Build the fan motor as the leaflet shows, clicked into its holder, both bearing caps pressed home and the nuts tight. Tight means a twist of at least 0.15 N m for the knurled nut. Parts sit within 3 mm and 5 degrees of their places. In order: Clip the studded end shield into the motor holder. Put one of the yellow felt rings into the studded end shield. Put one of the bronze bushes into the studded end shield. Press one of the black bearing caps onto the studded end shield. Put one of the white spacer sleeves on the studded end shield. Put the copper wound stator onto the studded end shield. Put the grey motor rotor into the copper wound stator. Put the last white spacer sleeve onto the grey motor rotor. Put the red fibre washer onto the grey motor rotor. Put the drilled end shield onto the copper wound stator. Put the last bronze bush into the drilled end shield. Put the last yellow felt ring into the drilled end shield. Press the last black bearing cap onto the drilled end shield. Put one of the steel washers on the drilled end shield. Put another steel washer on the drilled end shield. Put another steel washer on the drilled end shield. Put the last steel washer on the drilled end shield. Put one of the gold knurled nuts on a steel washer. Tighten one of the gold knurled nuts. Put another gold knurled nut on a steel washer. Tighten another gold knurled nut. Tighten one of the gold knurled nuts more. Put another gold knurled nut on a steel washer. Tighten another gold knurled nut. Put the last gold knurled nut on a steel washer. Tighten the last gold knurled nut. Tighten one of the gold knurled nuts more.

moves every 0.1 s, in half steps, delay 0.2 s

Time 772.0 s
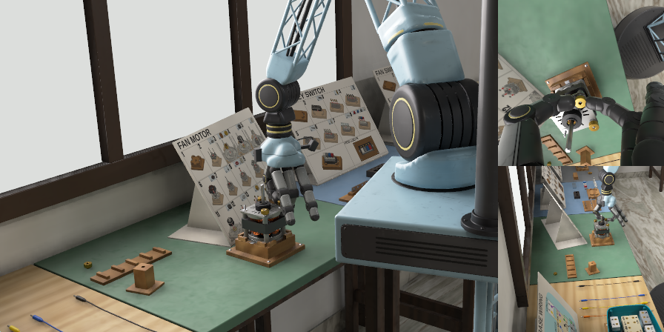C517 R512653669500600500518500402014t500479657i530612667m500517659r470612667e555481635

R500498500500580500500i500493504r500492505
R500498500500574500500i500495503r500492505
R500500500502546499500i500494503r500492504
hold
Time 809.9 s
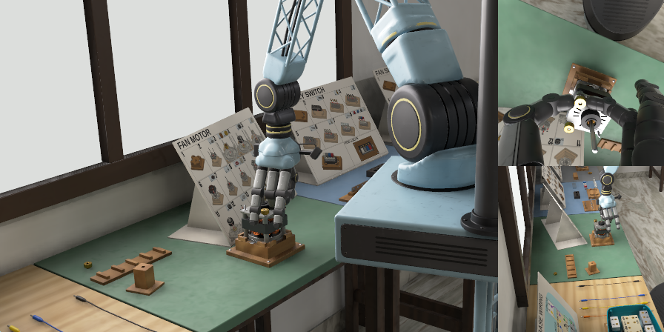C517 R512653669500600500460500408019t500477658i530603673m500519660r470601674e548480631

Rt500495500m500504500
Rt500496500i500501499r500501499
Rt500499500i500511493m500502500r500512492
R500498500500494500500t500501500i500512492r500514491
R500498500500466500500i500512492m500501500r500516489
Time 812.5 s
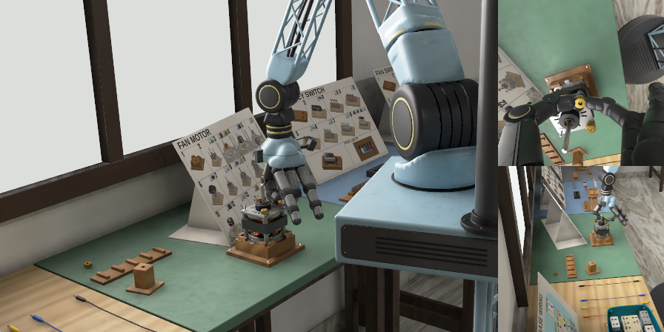C517 R513653669499600500539500408015t500479657i530616664m500517659r470617663e557482636

R500498500500580500500i500492505r500492505
R500500500500580500500i500492505r500492505
R500500500500574500500i500492505r500492505
R500498500500546500500t500505498i500492505r500492504
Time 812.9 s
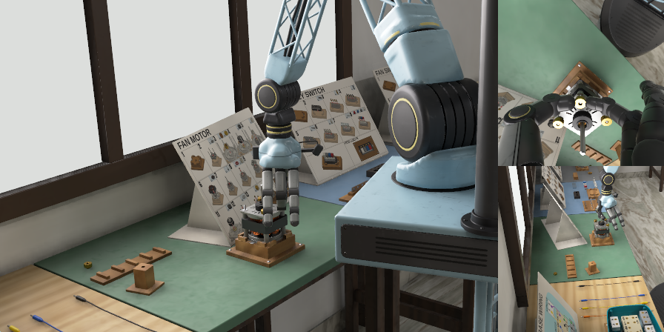C517 R512653669499600501480500402015t500479657i530606670m500517659r470607670e550480632

R502498499499516498500i500492504
hold
Rr500495502
Rt500504498m500493497r500497501
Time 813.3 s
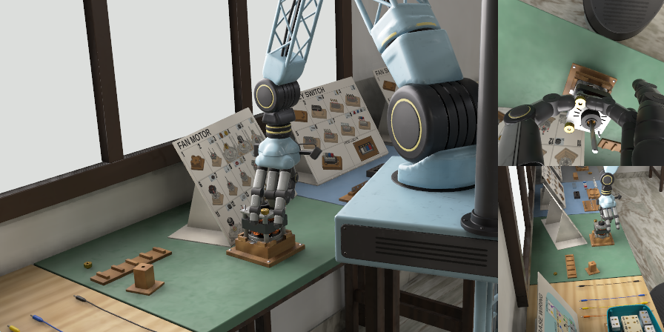C517 R512653669500600500460500408015t500479657i530597676m500517659r470598675e547480630

Rt500501499i500501500m500498499r500501500
Rt500499500m500501500r500503499
hold
R500500500t500499500
Rt500499500m500501500
Rt500497500m500503500
Rt500496500m500504500
Ri500502499r500502499
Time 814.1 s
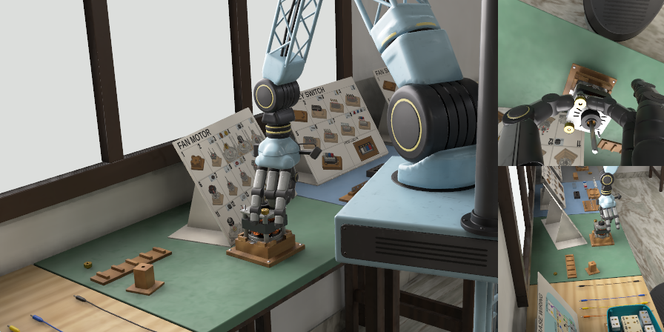C517 R512653669500600500460500408020t500477657i530597676m500519660r470598675e547480630

Rt500499500i500514492r500514492
R500500500501494502500i500517490r500516490
R500500500500466500500t500501501i500516490r500516489
R500500500500436500500i500513490r500513490
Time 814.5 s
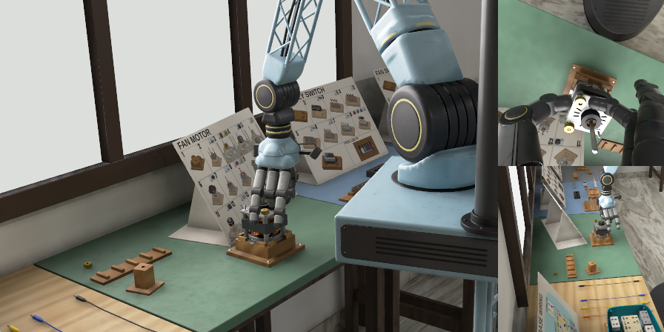C517 R512653669500600500462500408025t500474657i530608669m500522660r470609669e547480631

R500500500500422500500i500509492r500510492
R500500500500420500500i500505496
R500500500500420500500i500507494r500503497e531506519
R500500500500426500500e530506517
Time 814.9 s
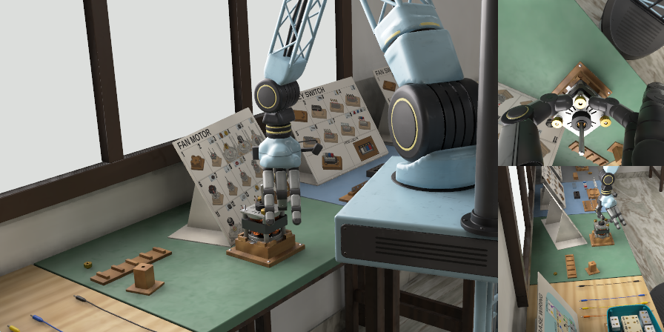C517 R512653669500600500514500401024t500475658i530618663m500522660r470623658e554481634

R500500500498456501500r500501499e520504511
R500500500498486501500e509502505
Re503500501
hold
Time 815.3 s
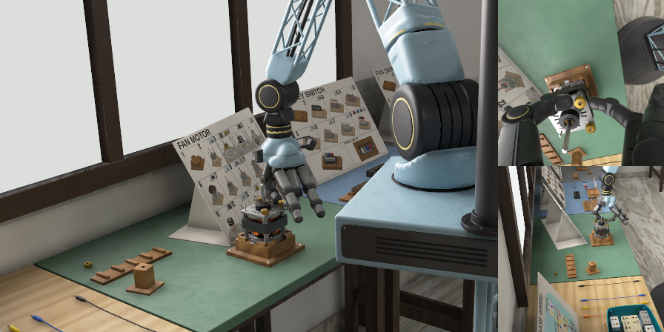C517 R513653669500600500548500412024t500475658i530624658m500522660r470624657e558482637

Rt500502500m500498500
Rt500505500m500495500
Rt500505500
Rt500504500m500495500
Rt500499500m500499500
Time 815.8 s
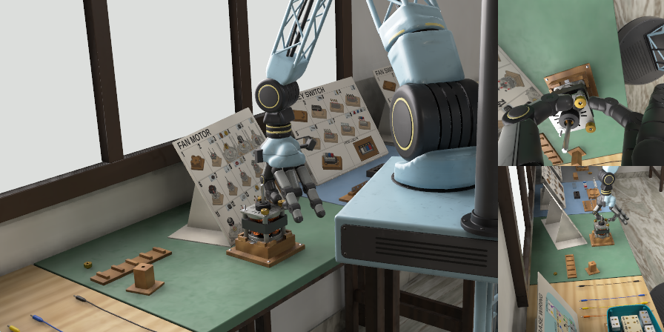C517 R512653669500600500548500412019t500477658i530624658m500519660r470624657e558482637

Rt500500498m500497498r500499502
Rt500503497i500496503m500493496r500496504
Rt500506497i500492507m500491495r500493506
R500500500500504500500t500505498i500490508m500492496r500493506
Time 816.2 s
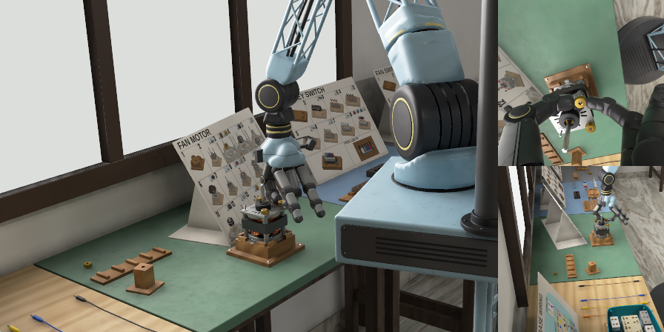C517 R512653669500600500548500412016t500478657i530623659m500517659r470623658e558482637

R500498500500532500500t500506498i500493506m500491496r500492506
R500498500502564499500i500494504r500492506
R500498500502578499500i500495503r500492506
R500498500500580500500i500497502r500492505
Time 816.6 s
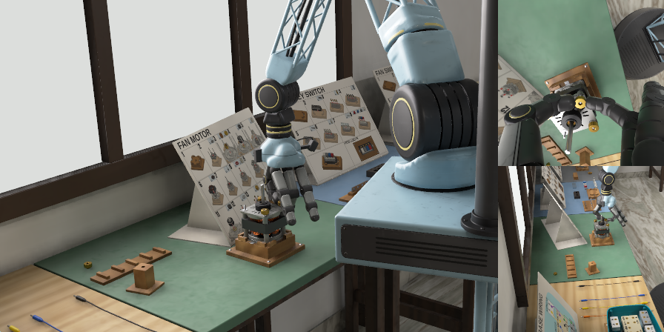C517 R512653669500600500525500403014t500479657i530611668m500517659r470614666e555481635

R500500500500580500500r500492505
R500500500500574500500r500493504
R499498498500546500500r500493504
R502498499500516500500
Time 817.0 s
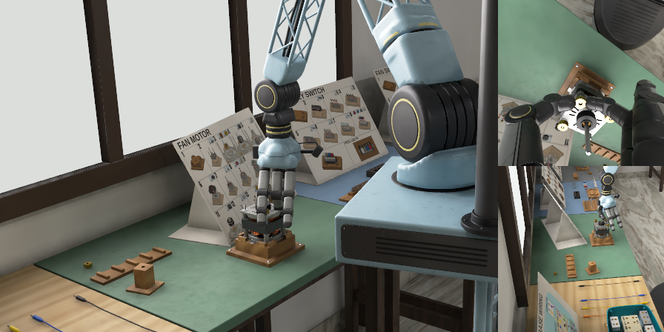C517 R512653669500600500467500406014t500479657i530605672m500517659r470604672e548480631

hold
Rr500497501
Rt500504498i500502499m500493497r500498501
Rt500501499i500501500m500498499r500501500
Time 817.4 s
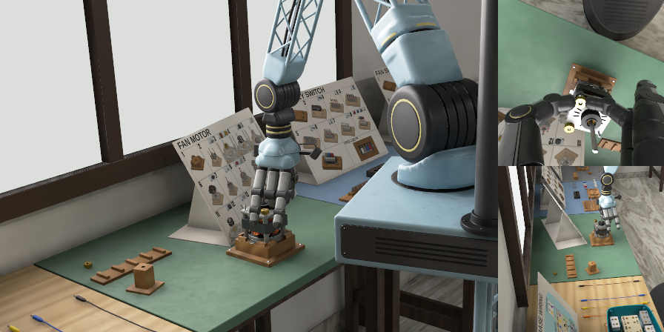C517 R512653669500600500460500408014t500479658i530606672m500517660r470598675e547480630

Rt500499500m500501500r500502499
hold
Rt500499500
Rt500499500m500501500
Rt500497500m500503500
Rt500496500m500504500
Ri500502499r500502499
Rt500499500i500508494r500513492
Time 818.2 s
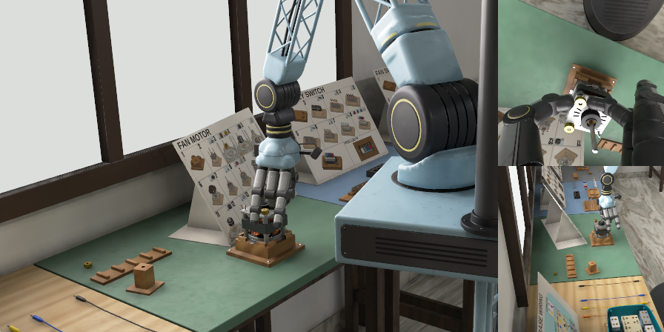C517 R512653669500600500460500408022t500476658i530605672m500521660r470600674e547480630

R500500500500494500500i500511492r500516490
R500500500500466500500r500516489
R500500500500436500500i500512491r500513490
R500500500500422500500i500509492
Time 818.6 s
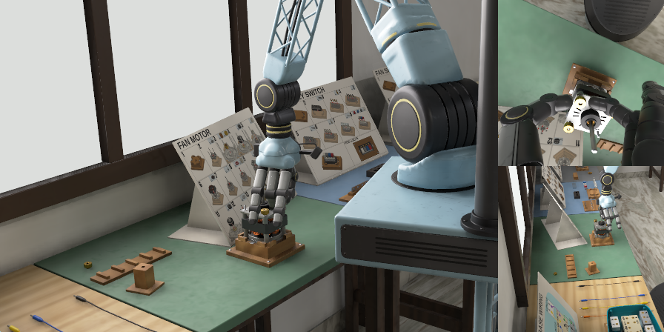C517 R512653669500600500470500405025t500475658i530615665m500522660r470615665e549480631

R498500501500420500500i500507494r500505495
R498500501500420500500
R500500500500426500500r500502498e528506518
R500500500501456502500e516502510
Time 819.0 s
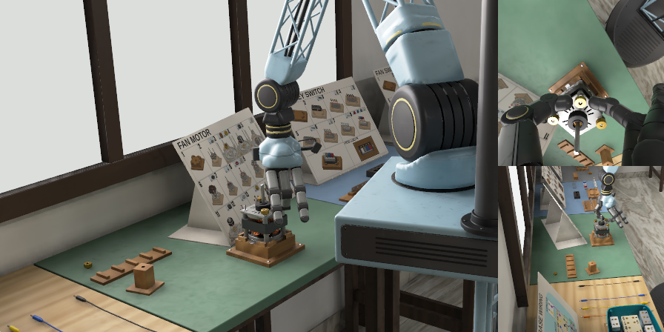C517 R512653669500600500529500404025t500475658i530624657m500523660r470623658e556482636

R499500498501486502500e506500504
R499500498
hold
Rt500502500m500498500
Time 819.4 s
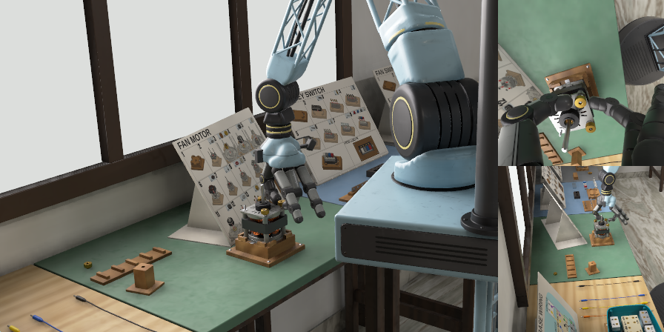C517 R512653669499600501548501412025t500475658i530624657m500523660r470625656e558482637

Rt500505500m500495500
hold
Rt500504500m500495500
R500500500t500499500m500499500
Rt500501499i500498501m500496498r500498502
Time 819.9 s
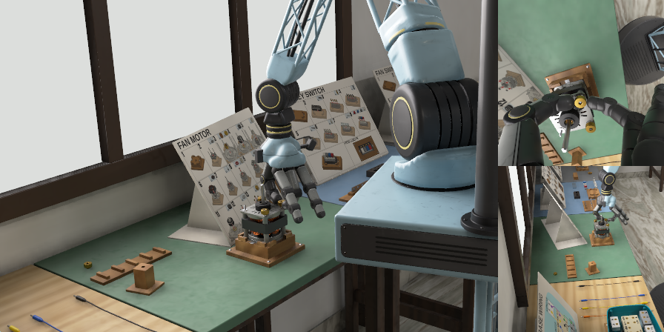C517 R512653669499600500548501412017t500478658i530624657m500518661r470625656e558482637

Rt500503498i500494505m500493496r500495505
Rt500505497i500493506m500491495r500493506
R500500500500504500500i500492506r500492506
R500500500500532500500t500506498i500492506m500491496r500492506
R500498500500564500500i500492506r500492506
